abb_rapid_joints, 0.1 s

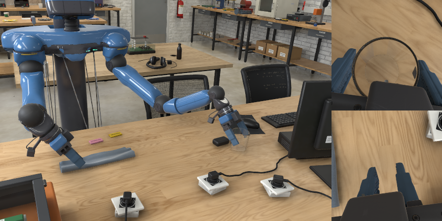R joints 4 68 51 38 -107 -83, 760 -132 107, 16 58 -80, 98 1 20, 30. L joints 28 59 62 3 -80 -3, 763 565 62, 60 27 -76, 41 -91 0, 94. Torso joints 348. Camera 1724 -284 696, -83 41 -38, 43 90 4
T_ROB_R: MoveAbsJ [4.0,68.4,50.9,37.8,-106.8,-82.7], vmax, fine, tool0;
T_ROB_R: g_MoveTo 29.9;
T_ROB_L: MoveAbsJ [27.9,58.5,61.6,2.5,-79.5,-3.1], vmax, fine, tool0;
T_ROB_L: g_MoveTo 94.0;
Set_torso [347.8];

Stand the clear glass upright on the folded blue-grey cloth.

T_ROB_L: MoveAbsJ [27.9,58.6,61.6,2.5,-79.5,-3.1], vmax, fine, tool0;
T_ROB_L: g_MoveTo 54.0;
